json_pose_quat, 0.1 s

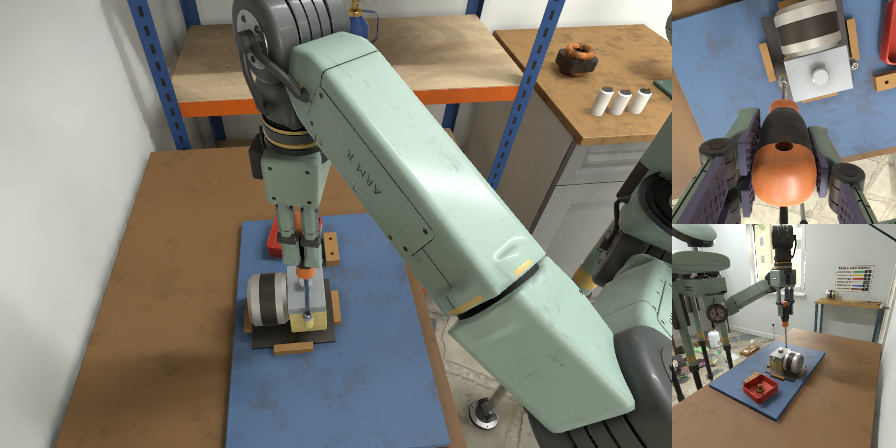R 667 -95 250, 1 1 -100, -39 -92 -1, 31. Camera 710 239 632, -16 -67 -73, -97 23 0
{"arm": {"position": [0.667, -0.095, 0.250], "rotation": [0.003, -0.980, 0.198, -0.002], "gripper": 0.031}}

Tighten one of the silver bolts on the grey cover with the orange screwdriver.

{"arm": {"position": [0.667, -0.095, 0.253], "rotation": [-0.001, -0.984, 0.176, 0.002], "gripper": 0.020}}
